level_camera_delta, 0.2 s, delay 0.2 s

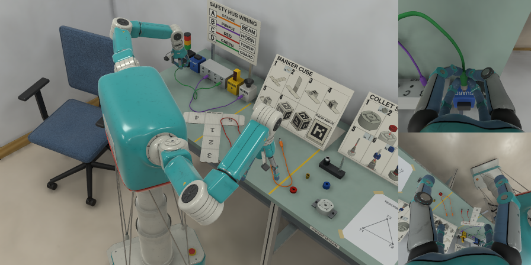R 183 989 926, 0 99 14, -72 -10 69, 126, tips 0 -73 123, 72 0 123, 0 72 123, -72 0 123. L -97 1322 1963, 11 99 11, -99 11 1, 14, tips 0 11 121, 14 0 122, 0 -17 122, -14 0 122. Base. Camera 1403, 0 68 73, 100 0 0

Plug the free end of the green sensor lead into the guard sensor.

R500500500r500500500 L519541520501503500486t500484490i475500484m500527483r526500482 B500500500
